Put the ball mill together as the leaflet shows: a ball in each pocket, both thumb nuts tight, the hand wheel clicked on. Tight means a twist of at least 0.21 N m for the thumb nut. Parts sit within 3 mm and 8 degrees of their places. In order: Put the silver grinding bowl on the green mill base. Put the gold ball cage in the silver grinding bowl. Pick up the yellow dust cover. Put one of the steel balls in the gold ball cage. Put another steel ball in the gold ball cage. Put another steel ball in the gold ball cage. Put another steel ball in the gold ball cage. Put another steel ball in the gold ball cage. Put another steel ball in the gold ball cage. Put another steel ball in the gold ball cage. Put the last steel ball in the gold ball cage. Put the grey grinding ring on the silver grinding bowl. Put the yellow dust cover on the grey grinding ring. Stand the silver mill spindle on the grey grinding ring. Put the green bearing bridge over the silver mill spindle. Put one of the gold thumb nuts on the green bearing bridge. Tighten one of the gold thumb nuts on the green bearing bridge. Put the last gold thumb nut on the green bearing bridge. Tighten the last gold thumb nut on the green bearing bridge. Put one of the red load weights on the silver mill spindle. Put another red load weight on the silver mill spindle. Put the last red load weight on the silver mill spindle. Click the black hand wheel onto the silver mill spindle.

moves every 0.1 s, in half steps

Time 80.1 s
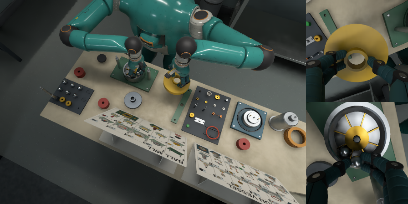C570 R479709373500600500572500570016t500481645i512514646m488514646e406658390 L528682347500600499440501580037t500527645i512474646m488473646e601639347

Rt500503499i500497499m500497499
Rt500499500i500501500m500501500
Rt500498500i500502500m500502500
Rt500497500i500504500m500504500
Rt500496500i500504500m500505500
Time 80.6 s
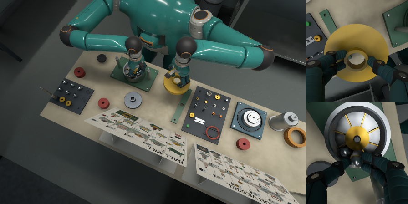C570 R478709372500600500572501570021t500478646i512517646m488515646e407658390 L528682347500600499440501580037t500527645i512474646m488473646e601639347

Rt500495500i500508500m500509500
Rt500498500
hold
hold
hold
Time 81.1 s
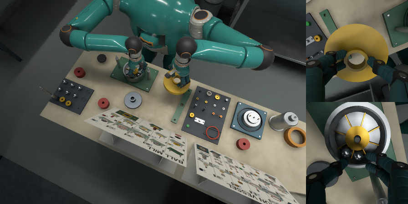C570 R478709372500600500572501570032t500475646i512524646m488524646e407658390 L528682347500600499440501580037t500527645i512474646m488473646e601639348

hold
hold
Rt500499500
Rm500501500
R500492500
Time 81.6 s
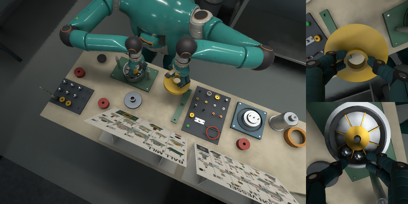C570 R478709372499600500572501570033t500474646i512525647m488524646e407658390 L528682347500600499440501580037t500527645i512474646m488473646e601639347

R498480499t500498500i500502500m500502500
R488470497500502500500
R474466490i500502500
R450474475500506500500t500499500m500501500
R429486463500510500500t500499500i500501500m500502500
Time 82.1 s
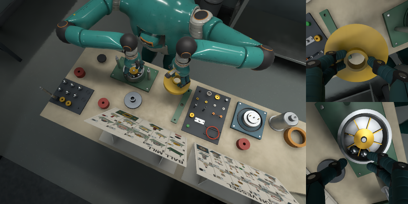C570 R475703371500600500572501569037t500472646i512526647m488526646e403654393 L528682347500600499440501580037t500527645i512474646m488473646e601639348

R416494459500510500500t500499500i500501500
R409498458500510500500t500499500i500501500
R406500465500512500500
R404504473500514500500e453498549
R400508482500514500500
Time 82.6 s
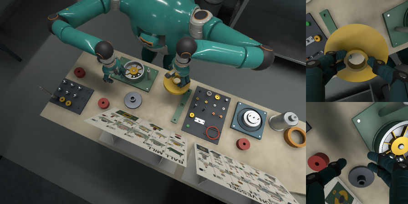C570 R451702361500600500579500561039t500471646i512527647m488528646e390655404 L528682347500600499440501580037t500527645i512474646m488473646e601639348

R399512490499514502500
R401512494499514502500
R402508492500514500500
R400508491500516500500
R402510492499516502500
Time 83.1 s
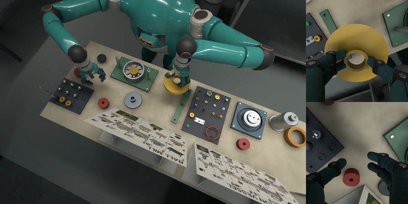C570 R421704358500600500588500548039t500471646i512528647m488528646e380656418 L528682347500600499440500580037t500527645i512474646m488473646e601639348

R404512493499514502500
R409512491499512502500
R419518493500512500500
R434528496500510500500
R457540498499506502500
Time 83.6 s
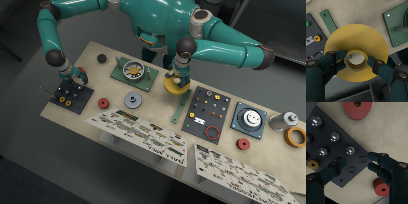C570 R399709356500600500593500538039t500471646i512528647m488528646e375658426 L528682347500600499440501580037t500527645i512474646m488473646e601639348

R478548499499504502500
R492544498
R498536499
R500526500
R500518500
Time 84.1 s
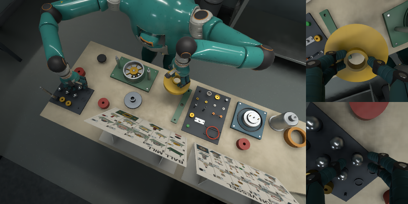C570 R396719356500600500593500536039t500471646i512528647m488528646e375662427 L528682347500600499440501580037t500527645i512474646m488473646e601639348

R500510500
hold
hold
Rt500504500i500497500m500497500
Rt500505500i500495500m500496500
Rt500505500i500495500m500496500
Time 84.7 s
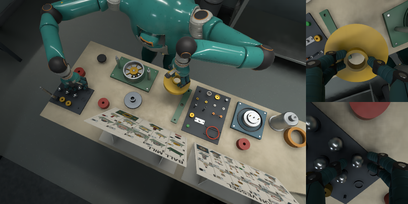C570 R396721356500600500593500536035t500474646i512525647m488526646e375663427 L528682347500600499440501580037t500527645i512474646m488473646e601639348

Rt500505500i500495500m500496500
Rt500505500i500495500m500496500
Rt500505500i500495500m500496500
Rt500505500i500495500m500496500
Rt500503500i500495500m500496500
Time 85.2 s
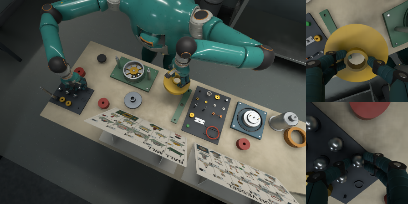C570 R395721356500600500593501536022t500481646i512518647m488520646e375663427 L528682347500600499440501580037t500527645i512474646m488473646e601639348

Rt500499500i500495500m500496500
Rt500499500i500500499m500496501
Ri500500499m500496500
Rm500495500
Rt500503499i500499500m500498499
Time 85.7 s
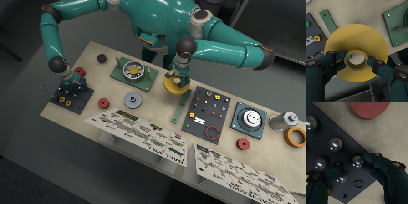C570 R396721356500600500593501536020t500479646i512517646m488516647e375663427 L528682347500600499440501580037t500527645i512474646m488473646e601639348

Rt500508497i500496499m500496498
Rt500511496i500493498m500494497
Rm500493498
R500492500i500493498m500493498
R500482500
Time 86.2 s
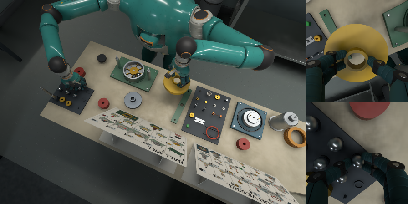C570 R396721356500600500593500536017t500482645i512516646m488516647e375663427 L528682347500600499440501580037t500527645i512474646m488473646e601639348

R500470500
R502460501
R511448501500498500500t500510496i500493497m500492497
R522442501500496500500t500511496i500491497m500491497e505470494
R545454503500494500500t500512495m500490496
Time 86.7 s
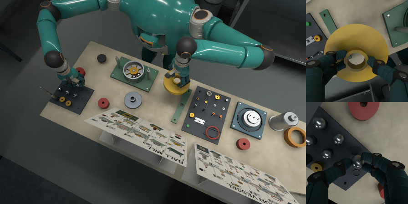C570 R398709356500600499593501538017t500482645i512516646m488515646e375658426 L528682347500600499440501580037t500527645i512474646m488473646e601639348

R570466506500490500500
R585480507503486499500i500491497
R590486506503486499500t500512496
R594492506500486500500
R594494506500486500500
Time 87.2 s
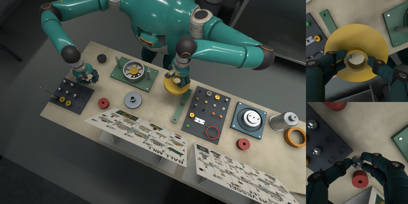C570 R417704357500600500588500547016t500482645i512516646m488515646e379656418 L528682347500600499440501580037t500527645i512474646m488473646e601639348

R593494508500488500500
R595496509501488498500
R593494508501486498500
R591492509500486500500e538490451
R590492515500488500500e539488454
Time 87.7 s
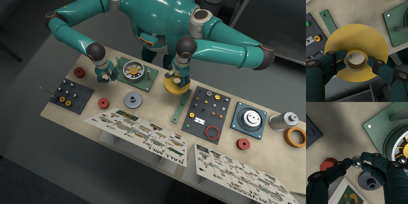C570 R443702359499600500582500557016t500482645i512516646m488515646e388655406 L528682347500600499440501580037t500527645i512474646m488473646e601640347

R587494523501488498500e539494459
R583494534499488497500
R577502547500490500500
R574504550500492500500
R568502547501494498500
